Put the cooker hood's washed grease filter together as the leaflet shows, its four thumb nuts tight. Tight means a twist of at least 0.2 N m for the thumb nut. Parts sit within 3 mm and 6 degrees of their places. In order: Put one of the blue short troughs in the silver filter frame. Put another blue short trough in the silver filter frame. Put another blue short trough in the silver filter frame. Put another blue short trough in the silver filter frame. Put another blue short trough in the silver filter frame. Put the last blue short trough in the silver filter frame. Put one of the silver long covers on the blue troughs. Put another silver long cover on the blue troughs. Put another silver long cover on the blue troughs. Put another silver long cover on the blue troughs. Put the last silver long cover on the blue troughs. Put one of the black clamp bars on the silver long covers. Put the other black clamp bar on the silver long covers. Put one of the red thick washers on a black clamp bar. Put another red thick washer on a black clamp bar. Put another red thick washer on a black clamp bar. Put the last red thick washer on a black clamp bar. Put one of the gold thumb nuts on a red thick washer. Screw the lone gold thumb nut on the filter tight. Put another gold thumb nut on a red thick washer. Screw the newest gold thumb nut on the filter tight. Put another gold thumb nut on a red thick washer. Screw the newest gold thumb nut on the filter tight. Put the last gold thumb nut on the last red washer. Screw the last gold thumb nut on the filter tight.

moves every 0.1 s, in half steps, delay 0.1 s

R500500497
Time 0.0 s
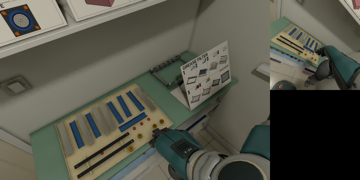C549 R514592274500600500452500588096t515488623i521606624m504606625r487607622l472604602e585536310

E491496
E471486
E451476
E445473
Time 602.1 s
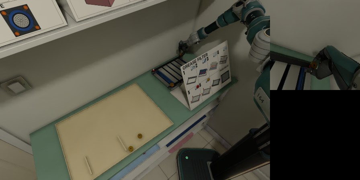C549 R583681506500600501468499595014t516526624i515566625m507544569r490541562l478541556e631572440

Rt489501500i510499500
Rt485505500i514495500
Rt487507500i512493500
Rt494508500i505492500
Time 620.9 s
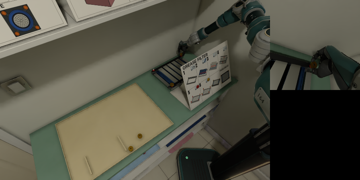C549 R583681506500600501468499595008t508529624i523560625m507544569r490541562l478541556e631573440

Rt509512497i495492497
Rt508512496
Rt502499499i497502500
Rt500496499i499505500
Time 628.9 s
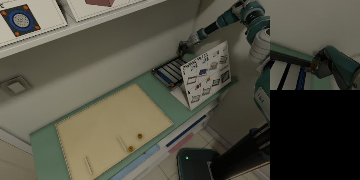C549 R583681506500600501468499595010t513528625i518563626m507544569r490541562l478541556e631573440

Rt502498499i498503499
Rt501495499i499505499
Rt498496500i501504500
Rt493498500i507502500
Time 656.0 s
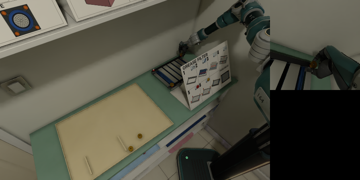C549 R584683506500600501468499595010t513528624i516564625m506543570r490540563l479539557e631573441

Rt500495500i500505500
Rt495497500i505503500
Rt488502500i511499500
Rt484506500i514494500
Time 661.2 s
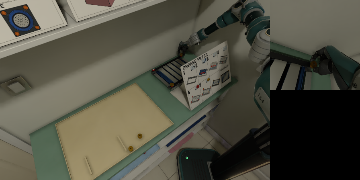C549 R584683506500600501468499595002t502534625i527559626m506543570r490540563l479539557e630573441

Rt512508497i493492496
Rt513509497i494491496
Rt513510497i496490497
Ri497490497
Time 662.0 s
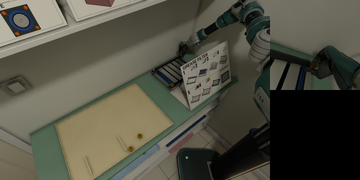C549 R584683506500600501467499595013t513527624i516566626m506543570r490540563l479539557e631573441

Rt490500500i510500500
Rt486505500i514495500
Rt487508500i513493500
Rt494509500i506492499
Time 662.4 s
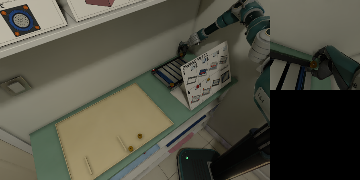C549 R584683506500600501468499595015t505525624i525567626m506543570r490540563l479539557e630573441

Rt503511500i498490498
Rt509512499i493487497
Rt511508500
Ri495492498
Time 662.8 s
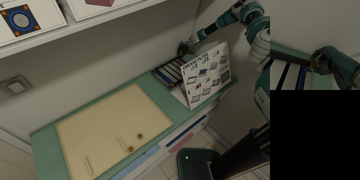C549 R584683506500600501468499595001t500535624i529558625m506543570r490540563l479539557e630573441

Rt511506499i495492497
Rt512506499i494492497
Rt512507498i493492496
Rt514507498i493492496
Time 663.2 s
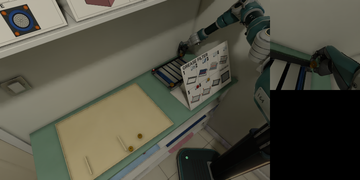C549 R584683506500600501467499595002t501534624i527559626m506543570r490540563l479539557e630573441

Rt515508497i493492496
Rt515509498i494491497
Rt515510498
Rt511498501i496503500
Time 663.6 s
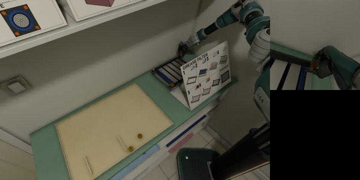C549 R583683506500600501467499594007t504530623i519562625m506543570r490540563l479539557e630573441

Rt510495501i497504500
Rt506493501i499506500
Rt501495500i502504500
Rt493499500i507501500
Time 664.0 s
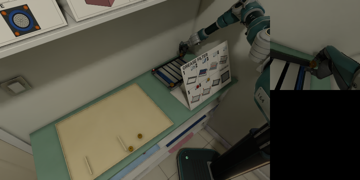C549 R584683506500600501468499595014t514526624i515567626m506543570r490540563l479539557e631573441

Rt487504500i513497500
Rt485508500i514493500
Rt490508500i509492500
Rt499510500i501491499
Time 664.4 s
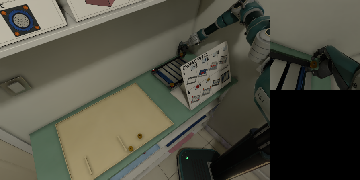C549 R584683506500600501468499595013t502527625i528566626m506543570r490540563l479539557e630573441

Rt508512499i495488497
Rt511513498i493487496
Rt511507499i494492497
Rt510506499
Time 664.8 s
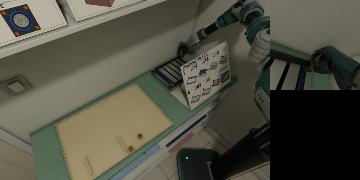C549 R584683506500600501468499595000t501535625i529557625m506543570r490540563l479539557e630573441

Rt511506499i494493497
Rt512507498i494493496
Rt513507498i494493497
Rt514508498i494492497
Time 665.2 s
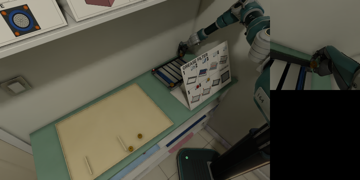C549 R583683506500600501468499595003t502534624i525559625m506543570r490540563l479539557e630573441

Rt515508498i494492497
Ri495491497
Ri496490497
Rt511508498i497492497
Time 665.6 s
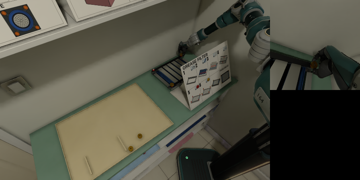C549 R583683506500600501467499594007t504530623i519562625m506543570r490540563l479539557e630573441

Rt511501500i498500499
Rt510494501i498507500
Rt510494501
hold
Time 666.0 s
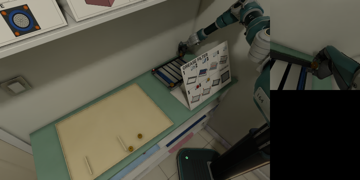C549 R582683506500600501467499594012t511527624i516564625m506543570r490540563l479539557e630573441

hold
Ri500501500
hold
Rm500500501
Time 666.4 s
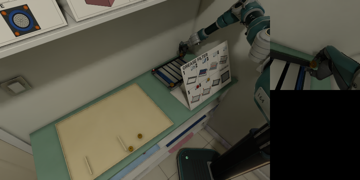C549 R584683506500600501468499595018t515523624i515569626m506543570r490540563l479539557e631573441

Rt501501500i500501500m500500502r500500502l500500502
Rm500500502
Rt500499500i499502500m500500502
Ri500502500m500500502r500501501l500500501
Rm500500502
R500500496t500499500
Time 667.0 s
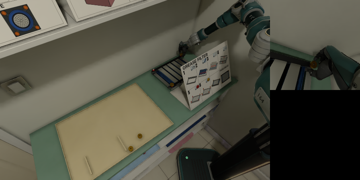C549 R584683506500600501468499595020t515522624i515572626m506543573r490540566l479539559e630573441

hold
R500500498
R500500498
R500500496
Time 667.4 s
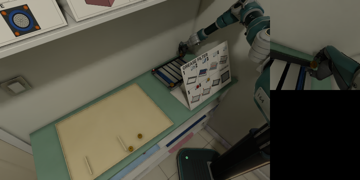C549 R584683506500600501468499595021t515522624i515572626m506543574r490540566l479539559e630574441

hold
hold
R500500496
hold
R500500496
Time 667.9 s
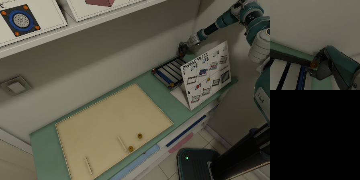C549 R583683506500600501468499595021t515522624i515572626m506543574r490540566l479539559e630574441

R502500498
R502500498
hold
R500500496
hold
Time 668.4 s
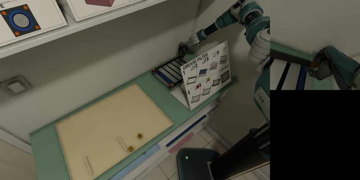C549 R584684506500600501468499595021t515522624i515572626m506543574r490540566l479539559e630574441

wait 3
R502498498
R502496498
hold
hold
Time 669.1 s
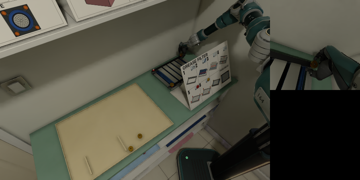C549 R584684506500600501468499595021t515522624i515572626m506543574r490540566l479539559e630574441

hold
R502496496
R502494496
R502494496
R500494496
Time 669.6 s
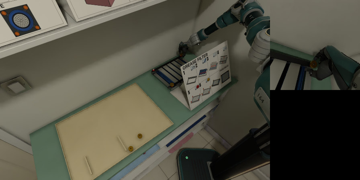C549 R584683506500600501468499595021t515522624i515572626m506543574r490540566l479539559e630574441

hold
R498496496
hold
hold
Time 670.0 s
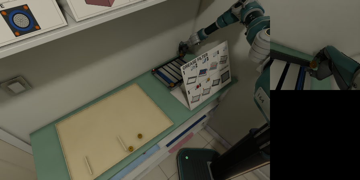C549 R584683506500600501468499595021t515522624i515572626m506543574r490540566l479539559e631573441

hold
Rt500505500i499494500
hold
Ri500494500
Rt500504500i501493500
Rt500504500i501493500
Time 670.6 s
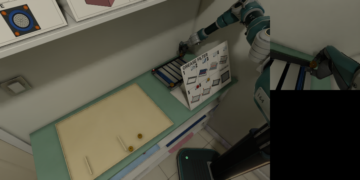C549 R584683506500600501468499595014t515526624i515567626m506543574r490540566l479539559e630573441

Rt500504500i500498499
Rt500503499i500494498
Rt501508498i502489497m500500497r500500498l500500498
Rt501512496i502485495r500500497
Ri502486496m500500497l501500497
